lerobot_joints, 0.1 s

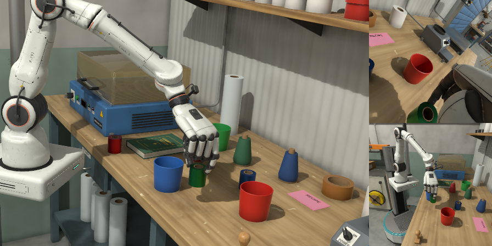R joints -12 8 116 -54 40 62, 632 47 125, 0 -1 -100, 88 -47 1, 28, tips 21 32 176, 21 100 178, 9 62 91, -14 58 81, -31 58 74. Torso joints 505. Camera 899 -1310 715, -22 92 -31, 96 26 8
{"j1.pos": -11.8, "j2.pos": 8.1, "j3.pos": 115.5, "j4.pos": -54.3, "j5.pos": 39.8, "j6.pos": 62.0, "grip.pos": 20, "thumb_x.pos": 20.9, "thumb_y.pos": 32.1, "thumb_z.pos": 176.3, "index_x.pos": 21.4, "index_y.pos": 99.8, "index_z.pos": 177.8, "middle_x.pos": 9.0, "middle_y.pos": 62.2, "middle_z.pos": 90.7, "ring_x.pos": -14.1, "ring_y.pos": 58.3, "ring_z.pos": 81.1, "little_x.pos": -30.7, "little_y.pos": 58.5, "little_z.pos": 73.5, "t1.pos": 505.0}

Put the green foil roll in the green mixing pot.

{"j1.pos": -13.1, "j2.pos": 7.9, "j3.pos": 114.8, "j4.pos": -52.9, "j5.pos": 41.0, "j6.pos": 60.2, "grip.pos": 9, "thumb_x.pos": 23.1, "thumb_y.pos": 56.8, "thumb_z.pos": 170.3, "index_x.pos": 24.4, "index_y.pos": 76.0, "index_z.pos": 171.9, "middle_x.pos": 9.0, "middle_y.pos": 64.2, "middle_z.pos": 88.7, "ring_x.pos": -14.1, "ring_y.pos": 60.3, "ring_z.pos": 79.1, "little_x.pos": -30.7, "little_y.pos": 59.5, "little_z.pos": 72.5, "t1.pos": 505.1}
